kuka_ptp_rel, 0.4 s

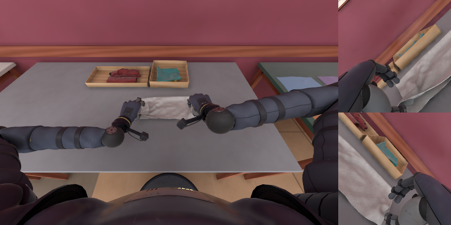R joints 88 45 -105 143 21 -87 91, 444 -111 87, 32 -5 -95, 93 22 30, 25, tips 15 27 124, 24 67 125, 6 67 125, -10 40 66, -21 39 59. L joints 60 58 -99 137 -21 -72 90, 474 149 41, 58 -4 -82, -79 21 -57, 42, tips 15 -18 124, 24 -75 125, 6 -75 125, -10 -41 66, -21 -39 60. Torso joints 606. Base. Head 0 54. Camera 123 0 508, 58 0 -81, 0 -100 0

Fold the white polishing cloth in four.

L: PTP_REL {A1 0.43, A2 6.43, A3 0.71, A4 1.70, A5 0.14, A6 4.84, A7 0.47}
L: GRIP(42.0)
